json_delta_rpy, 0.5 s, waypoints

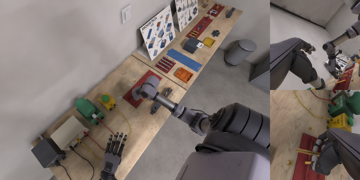R 392 -352 859, 10 -34 -93, 46 85 -26, 0, tips 15 34 108, 21 54 109, 5 45 66, -12 42 58, -28 40 53. L 275 -42 994, 31 -85 -43, -15 40 -91, 96, tips 15 12 123, 26 -105 124, 5 -106 125, -16 -106 122, -40 -102 103. Base. Head -52 63. Camera 199 -50 1669, 28 -36 -89, -78 -62 0

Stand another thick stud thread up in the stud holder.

{"right": {"position": {"x": -29.7, "y": -16.1, "z": 20.1}, "rotation": {"roll": -8.1, "pitch": -15.2, "yaw": -27.2}, "thumb": {"thumb_x": 1.0, "thumb_y": 3.2, "thumb_z": -1.4}, "index": {"index_x": 0.0, "index_y": -3.1, "index_z": -1.6}, "middle": {"middle_x": 0.0, "middle_y": -0.5, "middle_z": 0.4}, "ring": {"ring_x": 0.1, "ring_y": -0.5, "ring_z": 0.4}, "little": {"little_x": 0.2, "little_y": 0.1, "little_z": -0.1}}, "left": {"position": {"x": 0.2, "y": 0.1, "z": 0.0}, "rotation": {"roll": 0.0, "pitch": 0.0, "yaw": 0.1}, "thumb": {"thumb_x": 0.0, "thumb_y": -0.1, "thumb_z": 0.0}}, "base": {"forward": 0.0, "left": 0.1, "turn_left": 0.0}}
